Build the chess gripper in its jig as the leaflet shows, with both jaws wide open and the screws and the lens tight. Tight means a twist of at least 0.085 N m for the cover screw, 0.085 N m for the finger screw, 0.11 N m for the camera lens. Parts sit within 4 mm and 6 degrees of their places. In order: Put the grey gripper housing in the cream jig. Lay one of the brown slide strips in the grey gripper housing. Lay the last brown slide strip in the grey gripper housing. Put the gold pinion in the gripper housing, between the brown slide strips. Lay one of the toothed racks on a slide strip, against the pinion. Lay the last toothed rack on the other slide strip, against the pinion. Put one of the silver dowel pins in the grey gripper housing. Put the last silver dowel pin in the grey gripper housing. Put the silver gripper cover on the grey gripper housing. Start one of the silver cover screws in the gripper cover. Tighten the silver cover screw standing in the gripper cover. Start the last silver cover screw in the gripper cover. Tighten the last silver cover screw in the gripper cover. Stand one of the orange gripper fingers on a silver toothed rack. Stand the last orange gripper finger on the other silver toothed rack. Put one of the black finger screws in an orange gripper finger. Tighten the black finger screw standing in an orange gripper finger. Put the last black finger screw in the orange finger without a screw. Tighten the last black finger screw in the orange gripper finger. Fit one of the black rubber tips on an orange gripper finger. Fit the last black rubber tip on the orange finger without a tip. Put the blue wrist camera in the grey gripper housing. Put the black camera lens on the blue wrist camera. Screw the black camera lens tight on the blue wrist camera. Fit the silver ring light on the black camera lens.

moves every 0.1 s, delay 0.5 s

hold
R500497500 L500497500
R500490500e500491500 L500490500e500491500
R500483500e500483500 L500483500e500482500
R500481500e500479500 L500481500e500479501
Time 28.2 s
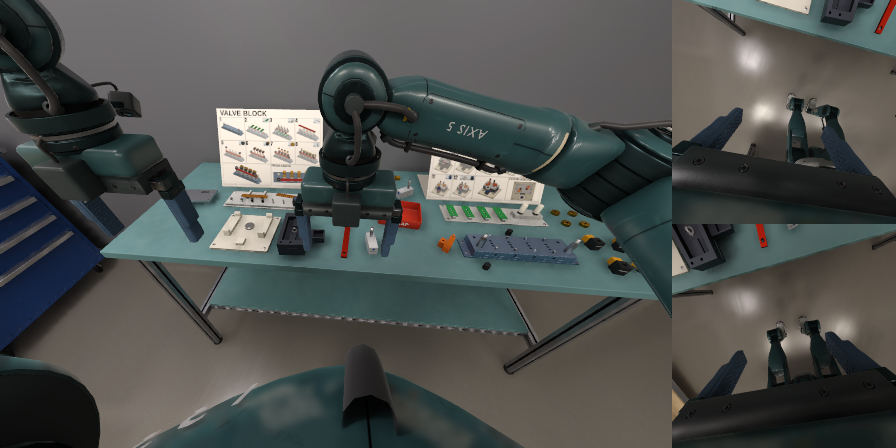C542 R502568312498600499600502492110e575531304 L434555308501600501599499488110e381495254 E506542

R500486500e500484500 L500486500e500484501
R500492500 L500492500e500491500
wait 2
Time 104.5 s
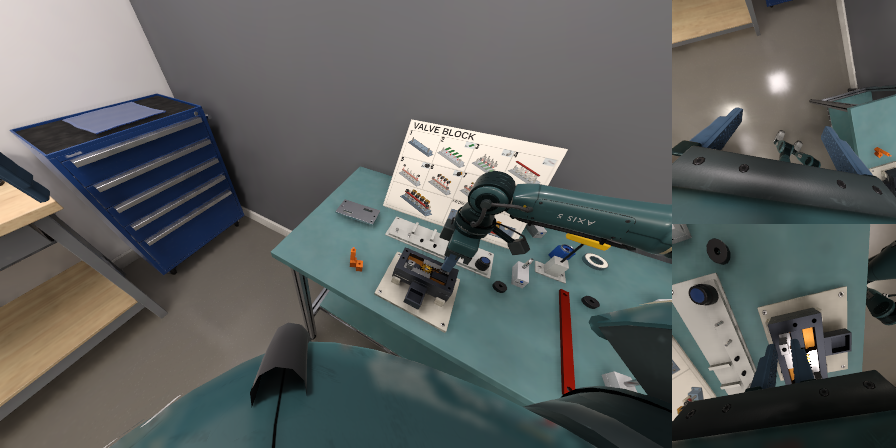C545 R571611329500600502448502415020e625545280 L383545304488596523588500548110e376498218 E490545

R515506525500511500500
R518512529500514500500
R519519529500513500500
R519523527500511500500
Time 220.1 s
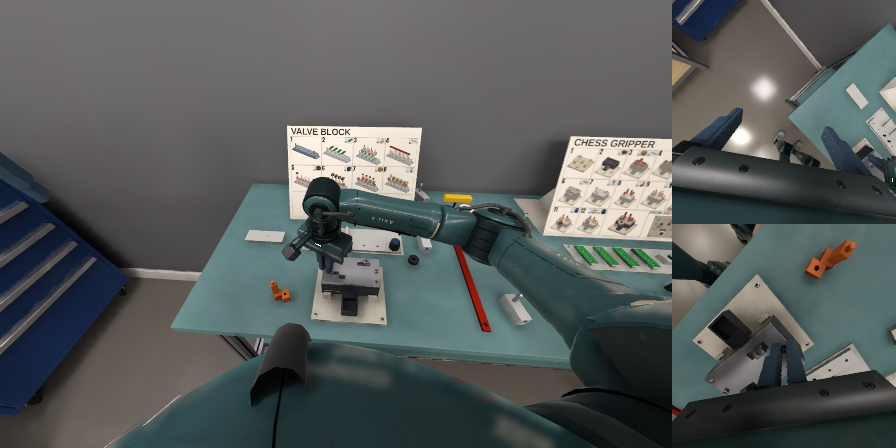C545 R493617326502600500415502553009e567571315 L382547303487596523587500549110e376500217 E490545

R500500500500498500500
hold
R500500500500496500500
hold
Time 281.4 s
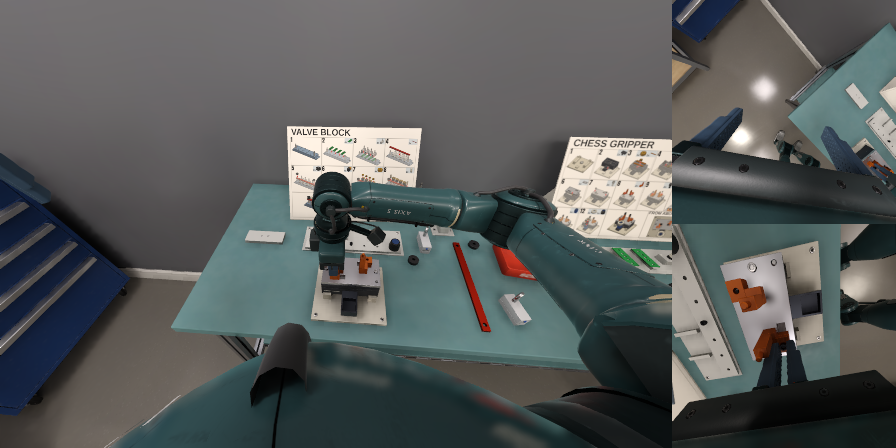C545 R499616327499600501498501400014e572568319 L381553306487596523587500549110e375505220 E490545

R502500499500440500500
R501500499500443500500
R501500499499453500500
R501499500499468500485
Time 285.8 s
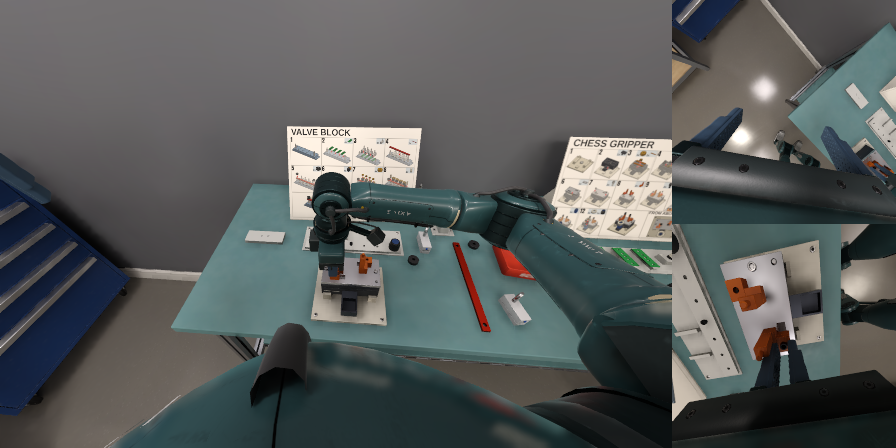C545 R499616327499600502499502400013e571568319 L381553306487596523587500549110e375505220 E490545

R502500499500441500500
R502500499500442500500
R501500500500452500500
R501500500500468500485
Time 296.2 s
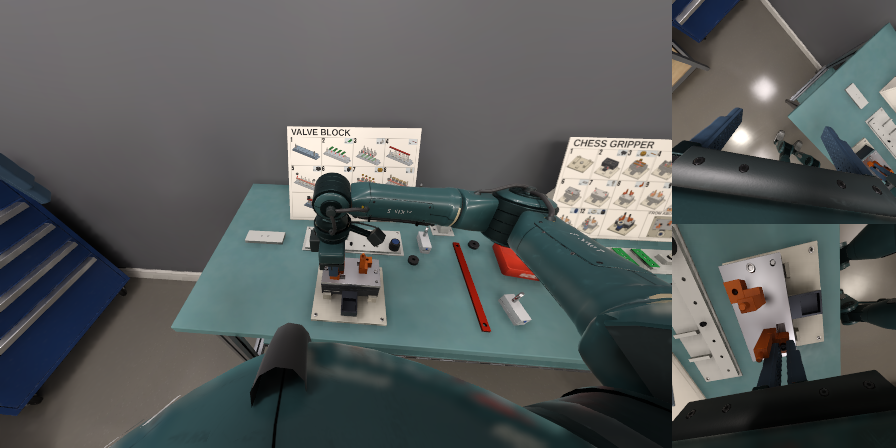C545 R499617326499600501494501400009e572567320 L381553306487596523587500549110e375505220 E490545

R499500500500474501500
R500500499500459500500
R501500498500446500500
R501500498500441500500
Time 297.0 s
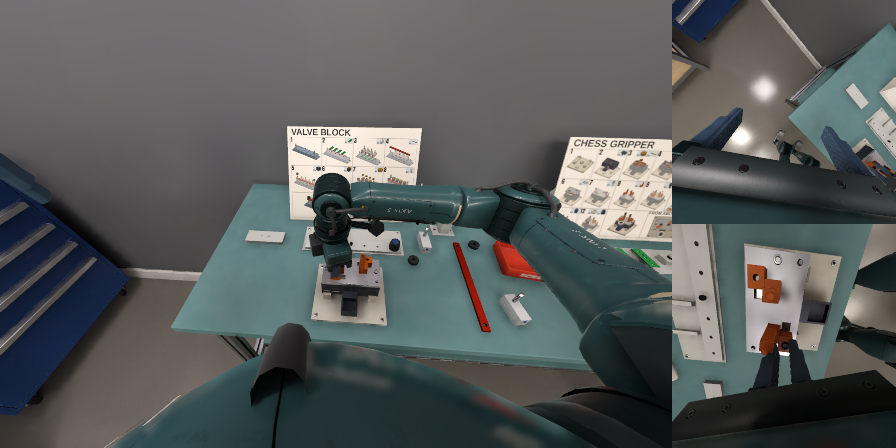C545 R498617327499600501528502404015e572566320 L381553306487596523587500549110e375505220 E490545

R501500500500467500485
R501500500500490500500
R500501500500512500500
R499501500500528500500
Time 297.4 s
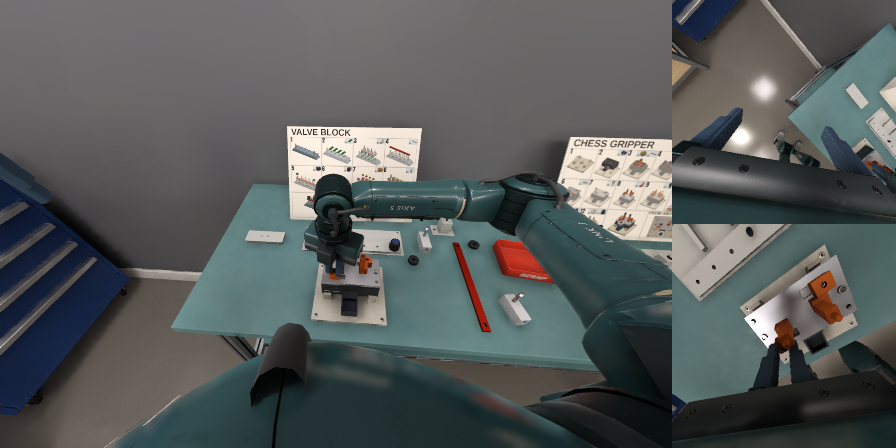C545 R497617327498600500596502471015e573562321 L381553306487596523587500549110e375505220 E490545

R498501500499536500500
R498501500499533500500
R499501500500524500500
R499501500500512500500
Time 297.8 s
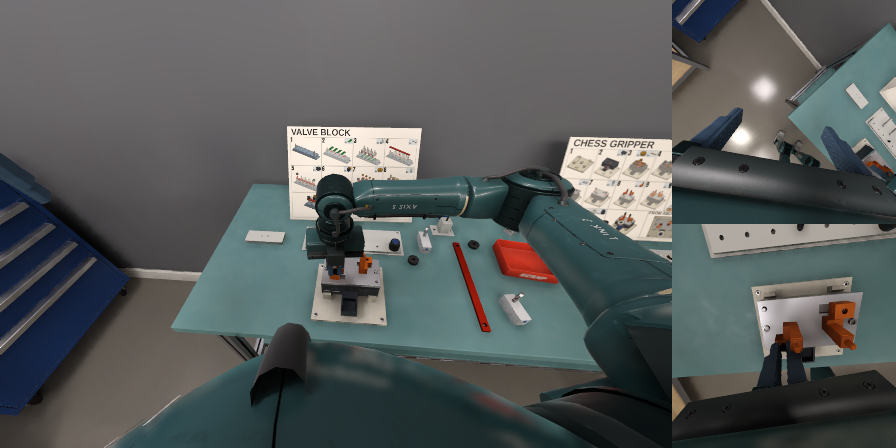C545 R497617326498600499600502505009e573560321 L381553306487596523587500549110e375505220 E490545

R499501500500504500500
hold
hold
R499501500500506500500
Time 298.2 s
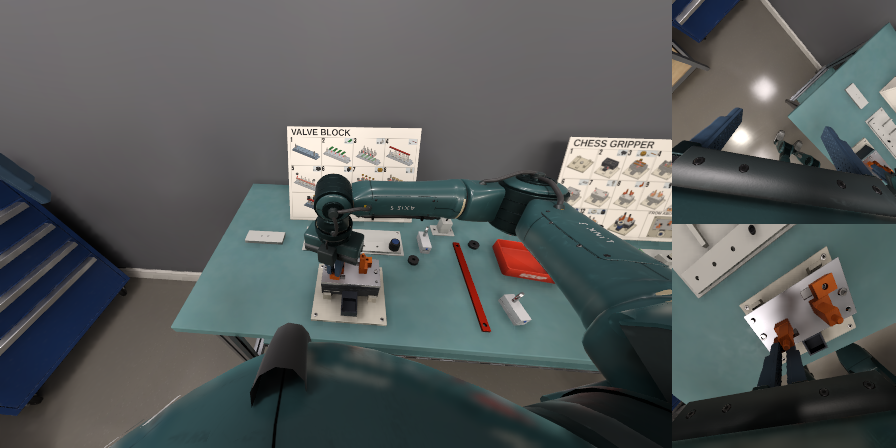C545 R498617327498600500592501461008e573562321 L381553306487596523587500549110e375505220 E490545

R499500500500513500500
R499500500500520501500
R499500500500526501500
R499500501500528500500
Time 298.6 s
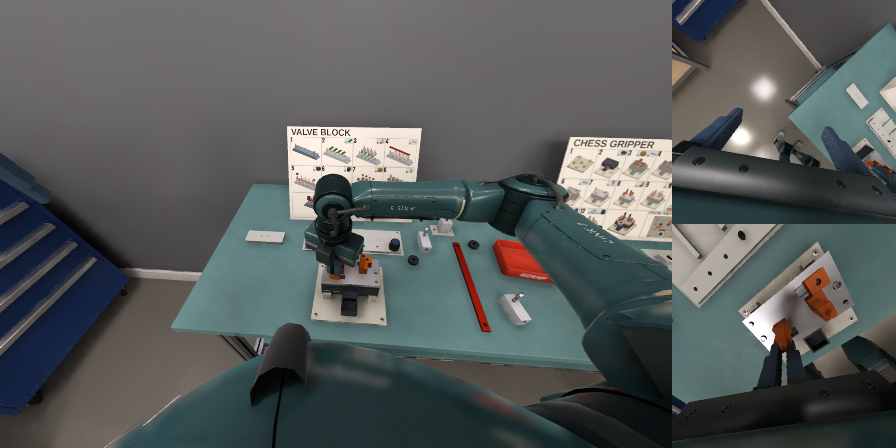C545 R498617327499600500589501454008e572562321 L381553306487596523587500549110e375505220 E490545

R498500501500528500500
R498500501500529500500
R498500501500528501500
R499500501500521501500
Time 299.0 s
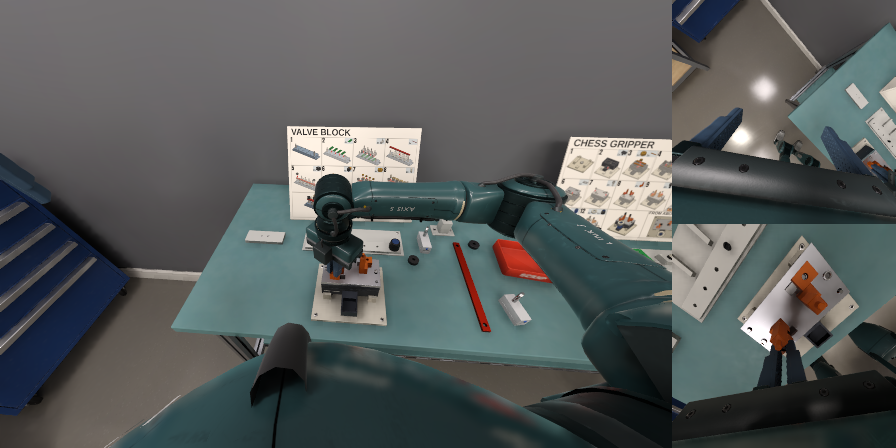C545 R498617327498600501576502435008e573563321 L381553306487596523587500549110e375505220 E490545

R499500501500513501500
R500500500500496500500
hold
hold
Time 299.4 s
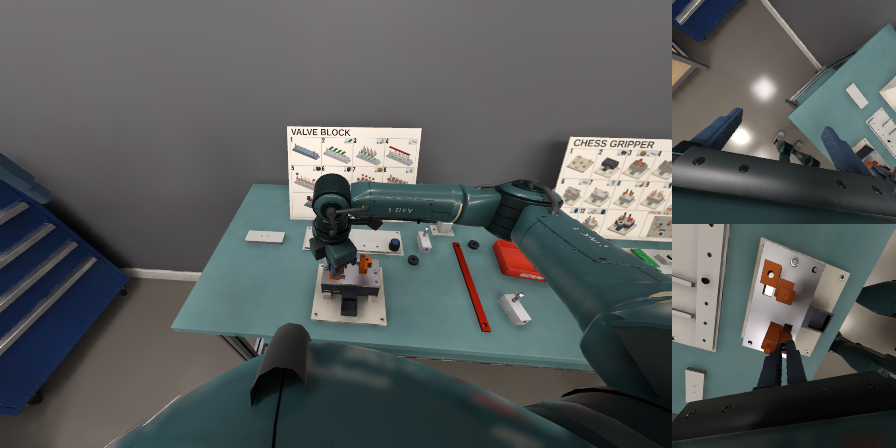C545 R498617327499600501543501410008e572565320 L381553306487596523587500549110e375505220 E490545

hold
hold
R500500500500487500515
R500500500500473500507
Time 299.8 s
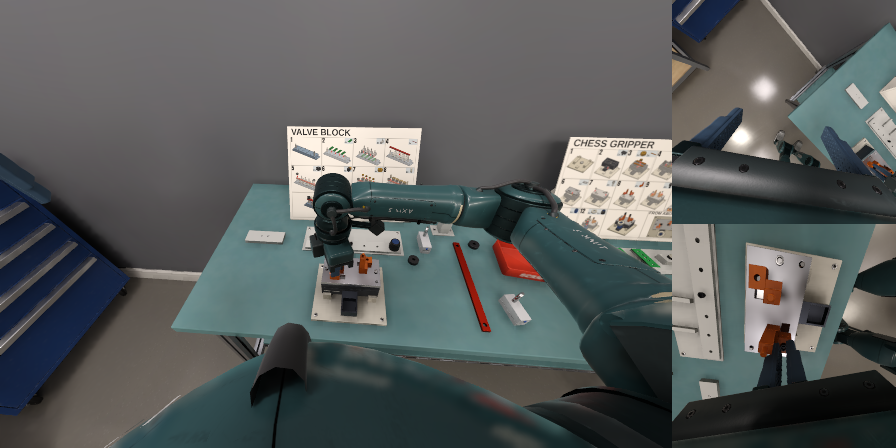C545 R499617327499600501532501405008e572565320 L381553306487596523587500549110e375505220 E490545

R501500499500458500500
R501500498500447500500
R501500499500441500500
R502500499500442500500
R502500500499453500500
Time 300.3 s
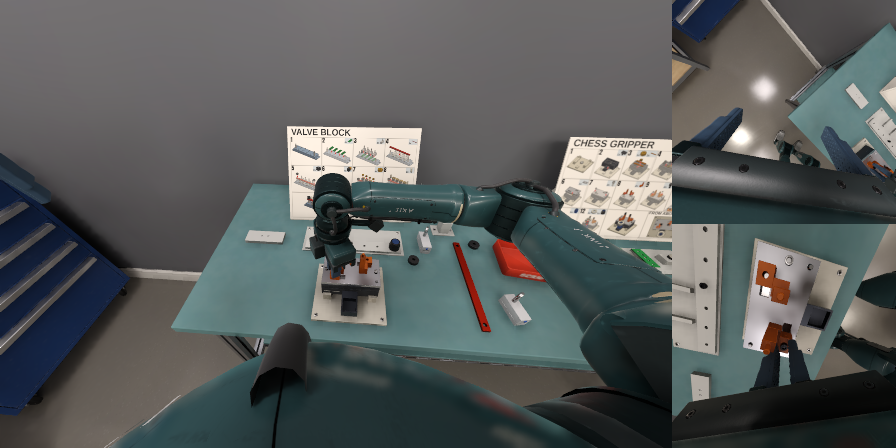C545 R498617327499600501547501412018e572565320 L381553306487596523587500549110e375505220 E490545

R501500500500466500485
R500500500500482500500
R500500500500493500500
hold
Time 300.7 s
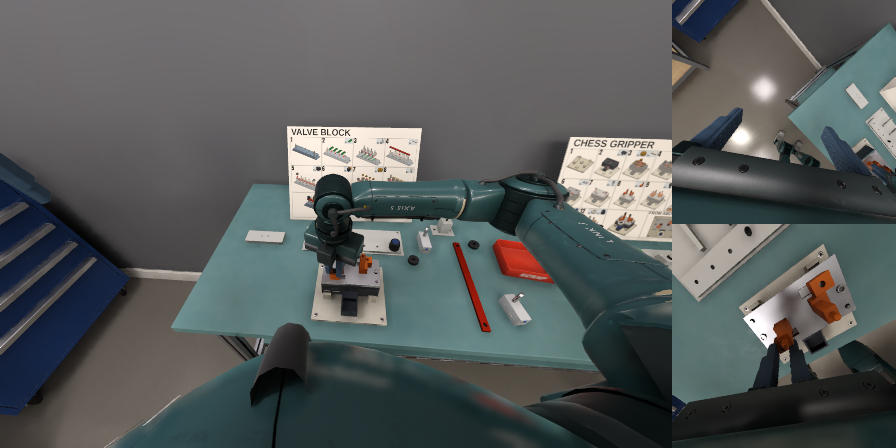C545 R497617327499600500596501471015e573562321 L381553306487596523587500549110e375505220 E490545

R500500500500502500500
R500500500500513500500
R499499500500526500500
R499500500500541500500
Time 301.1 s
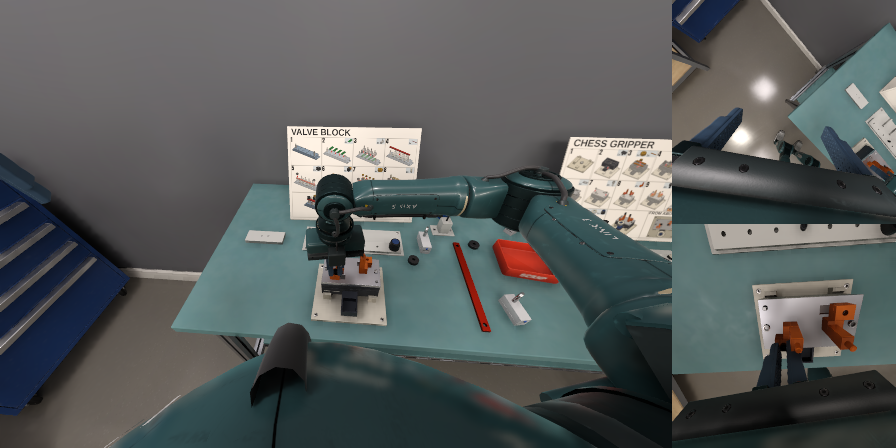C545 R497617326499600499599501513009e573560321 L381553306487596523587500549110e375505220 E490545

R498500500500554500500
R498500500500559500500
R498500501500560500500
R499500502500560500500
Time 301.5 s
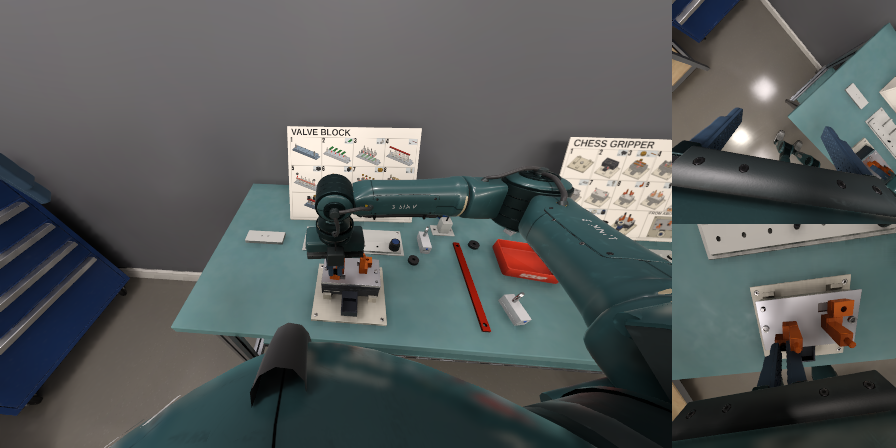C545 R497617326499600499600501501009e573560321 L381553306487596523587500549110e375505220 E490545

R499500502501558500500
R500500502501548499500
R500500501500535500500
R500500501500519500500
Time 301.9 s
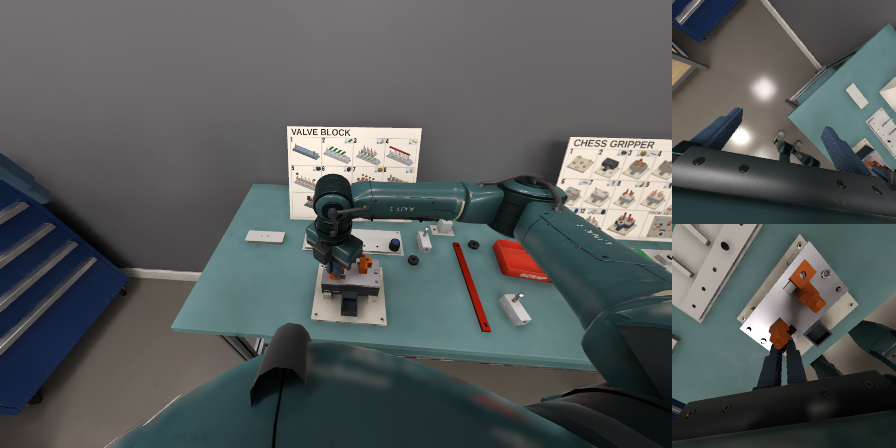C545 R498617327499600500571501430009e572563321 L381553306487596523587500549110e375505220 E490545

R500500500500507500500
hold
hold
R500500500500500500515
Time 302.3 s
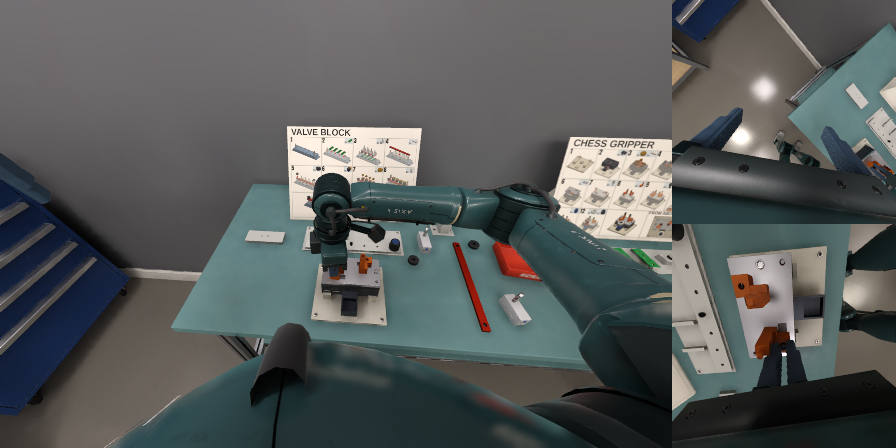C545 R499617326500600501503501400009e572566320 L381553306487596523587500549110e375505220 E490545

R500500500500500500508
hold
hold
hold
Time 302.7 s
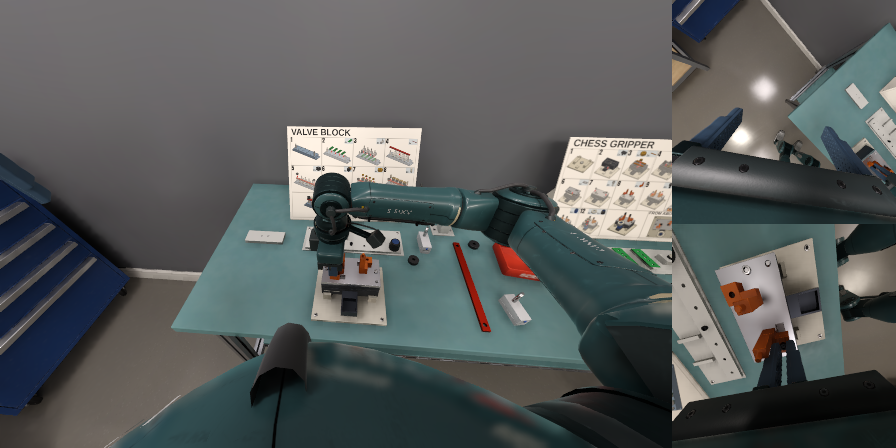C545 R499617326500600501492501400008e572567320 L381553306487596523587500549110e375505220 E490545

hold
hold
hold
R500497500
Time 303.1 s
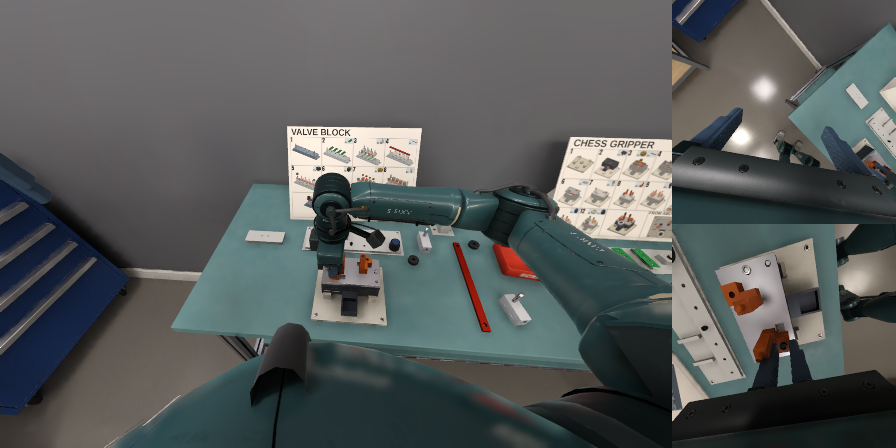C545 R499617326500600501492501400016e572567320 L381553306487596523587500549110e375505220 E490545

R500493500
R500486500
R499480501
R500476503
R502476505500500500504
R504481509
R506487513
R506491516
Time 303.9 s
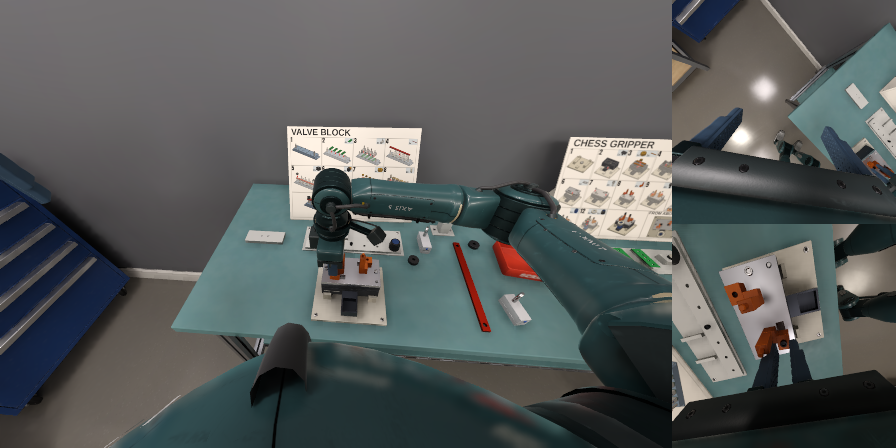C545 R499614326500600501492501400016e572566320 L381553306487596523587500549110e375505220 E490545

R507492518500499500500
R509495522
R511498527
R513501532
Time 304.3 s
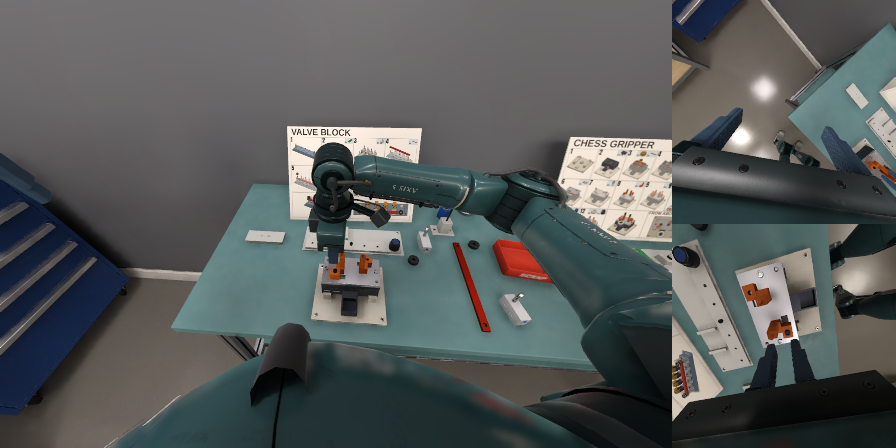C545 R500604329500600501492501400020e572561321 L381553306487596523587500549110e375505220 E490545

R514504534501499500500
R513513533
R511523530500499500500
R511535526
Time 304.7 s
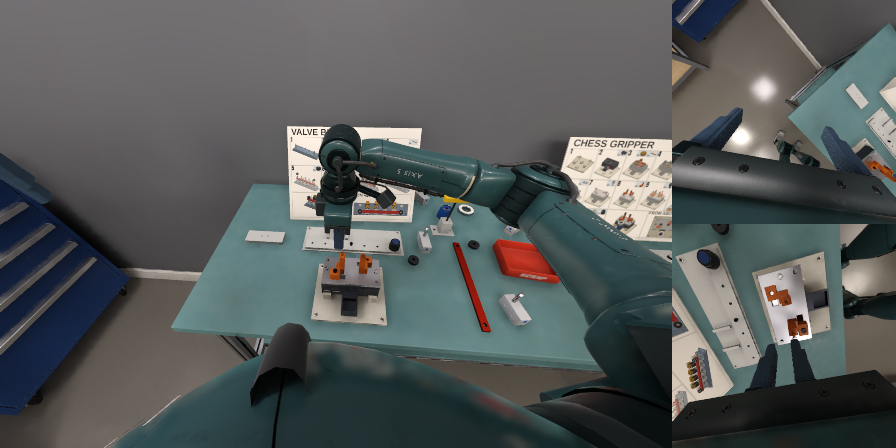C545 R503600337499600501493501400020e574558322 L381553306487596523587500549110e375505220 E490545

R510542523
R507542518
R505537514501499500500
R503527509
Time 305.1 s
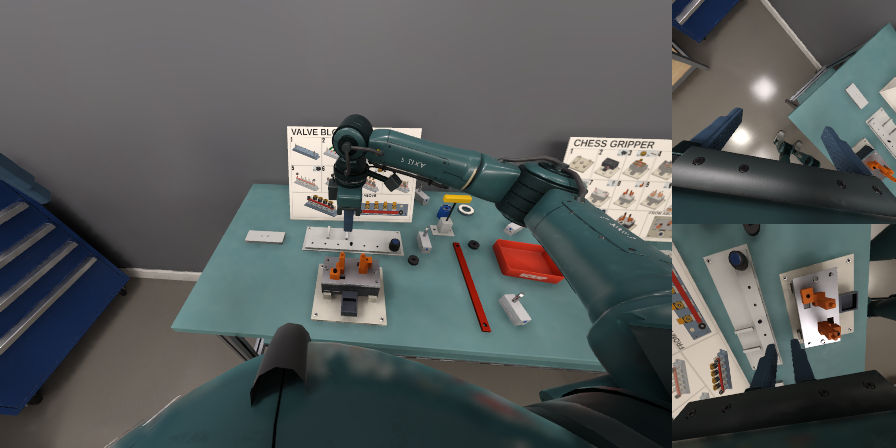C545 R508603351499600502494502400020e575558321 L381553306487596523587500549110e375505220 E490545

R502517505
R501508502
hold
hold
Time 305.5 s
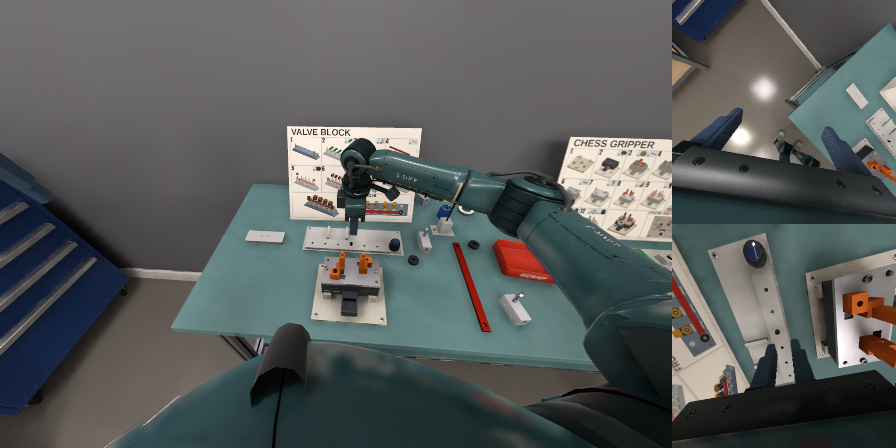C545 R512619361500600501494501400020e574563320 L381553306487596523587500549110e375505220 E490545

hold
hold
hold
hold
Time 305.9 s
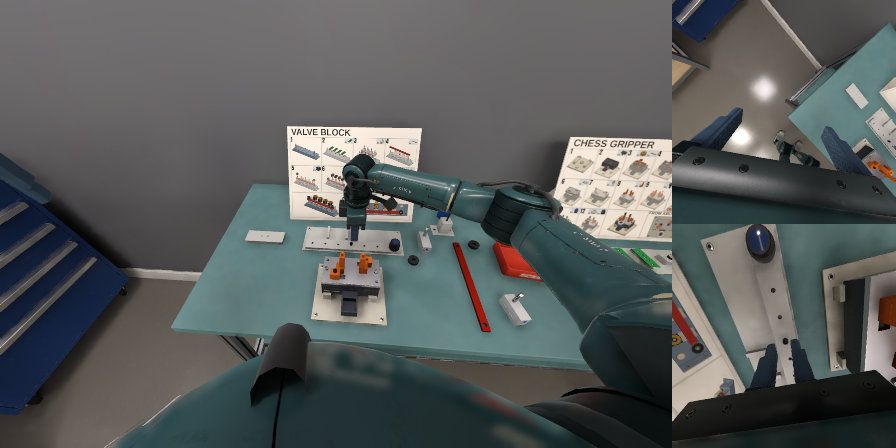C545 R513627364500600502495501400020e573567320 L381553306487596523587500549110e375505220 E490545

R500502500
R500505500
R500511500
R499514500
R499515500
R500513500
R501510500
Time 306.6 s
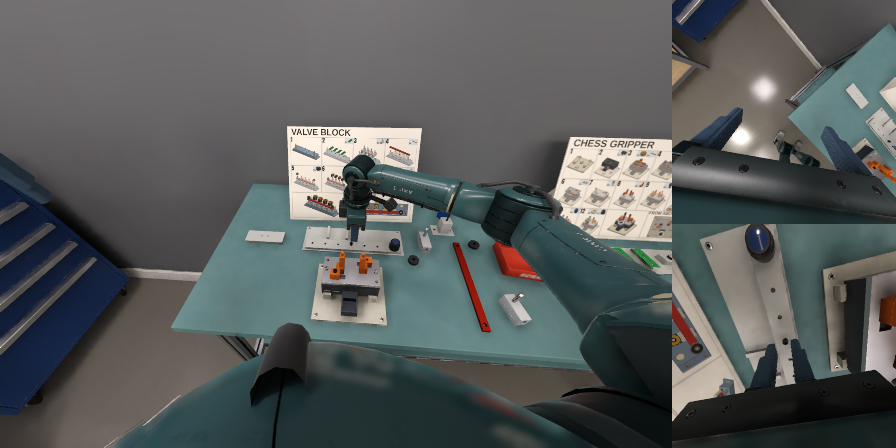C545 R513628364500600502495502400020e573567320 L381553306487596523587500549110e375505220 E490545

R500505501
R500502501
R500501500
hold
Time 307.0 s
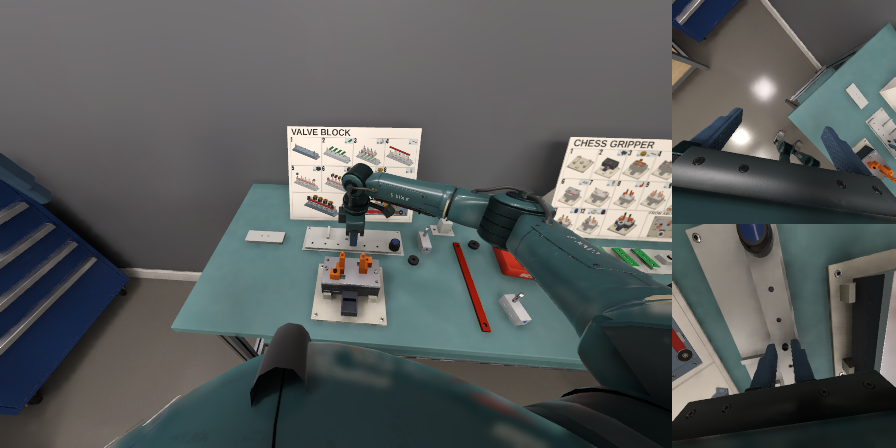C545 R513633364499600502495502400020e572569319 L381553306487596523587500549110e375505220 E490545

R500500500500500500480
hold
hold
hold
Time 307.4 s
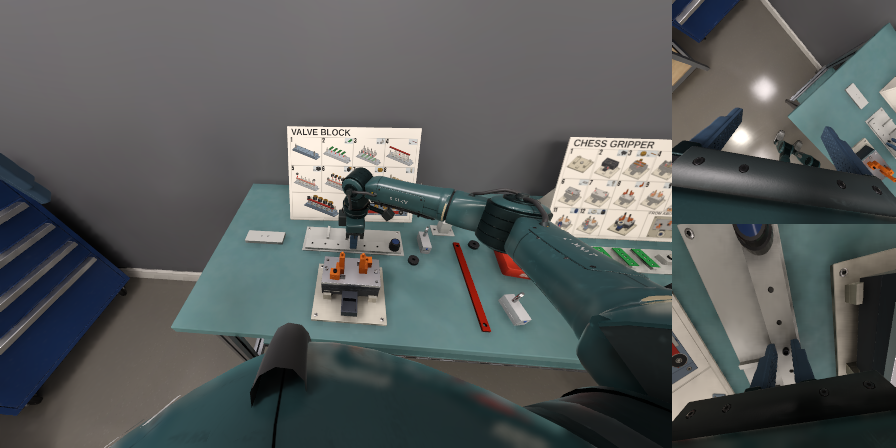C545 R513636364500600502495502400020e571570319 L381553306487596523587500549110e375505220 E490545

hold
hold
hold
hold
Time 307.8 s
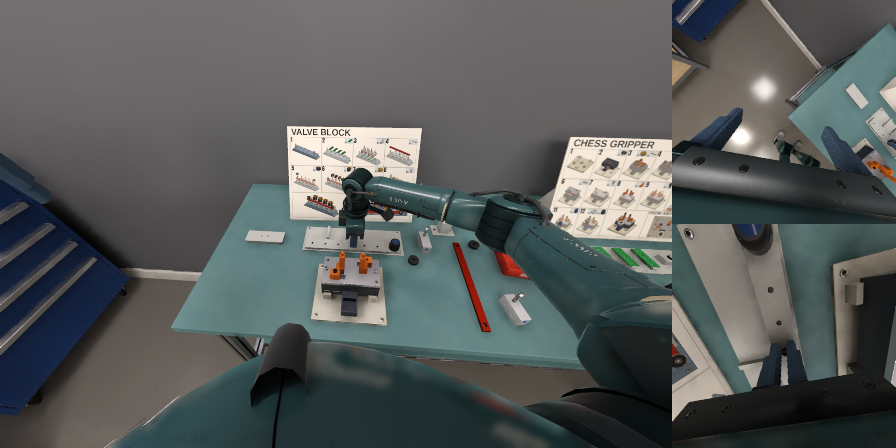C545 R513636364500600502495502400009e571570319 L381553306487596523587500549110e375505220 E490545

R500497500
R501493500
R501487499500499500500
R501481498500495500500
R502475493500486500500
R502471487499476500500
R504470483499469500500
R504472481500465500500
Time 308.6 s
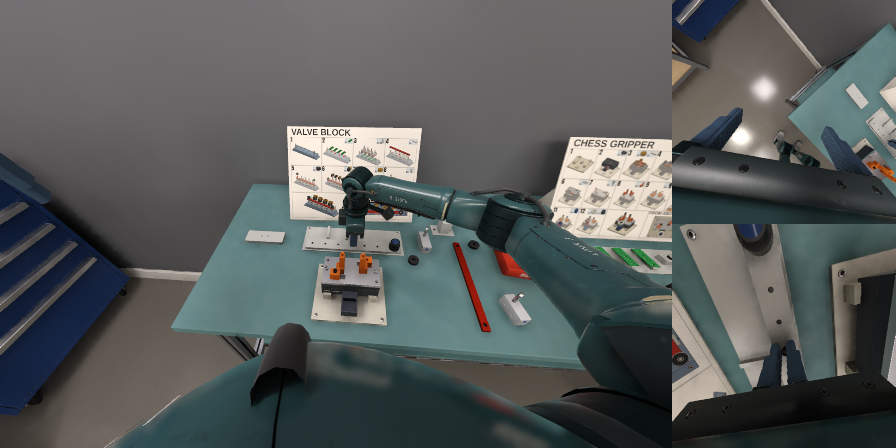C545 R513635364500600502495502400009e571570319 L381553306487596523587500549110e375505220 E490545

R505477480500462500500
R505482480499460500500
R505485481499460499500
R504486481499459500500
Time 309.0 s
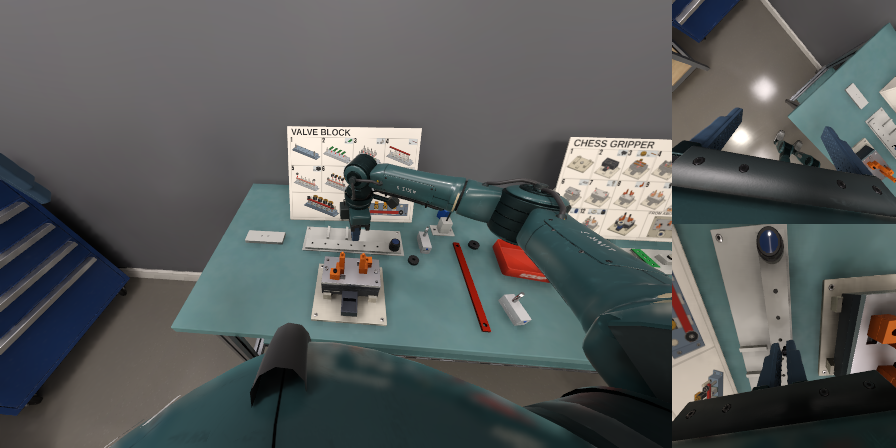C545 R514626362499600502510502401009e575565319 L381553306487596523587500549110e375505220 E490545

R505489480500459500500
R505492480500461500500
R504496480500463499500
R504500481499467499500
